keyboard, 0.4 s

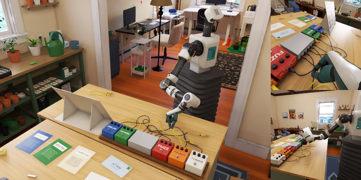R 235 946 1228, -8 91 -40, -93 7 35, 0, tips 14 39 125, 17 51 125, 6 43 72, -10 40 64, -21 39 58. Base. Camera 1051, 0 48 88, 100 0 0

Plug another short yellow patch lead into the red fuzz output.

> a21 f40 s22 i5 e5 l2 thumb 0 1 0 index 1 -1 0 middle 0 0 -1 ring 0 0 -1 little 0 0 -1
